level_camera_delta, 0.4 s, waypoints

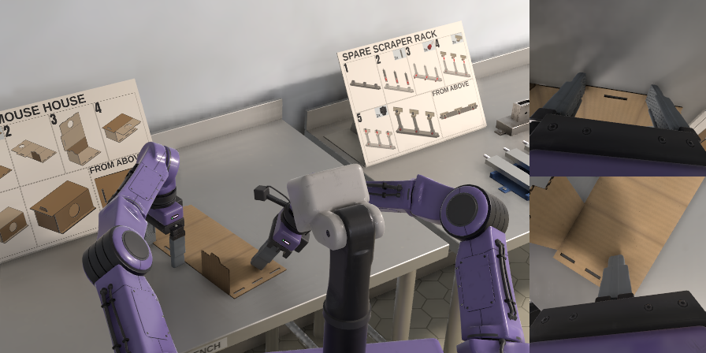R -7 1096 1443, -55 83 8, 15 0 99, 0. L -209 1104 1494, 0 100 0, -67 0 74, 89. Base. Camera 1916, 0 53 85, 100 0 0

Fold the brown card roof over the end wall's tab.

R500506501499500499500 L500490498519501499492 B500500500
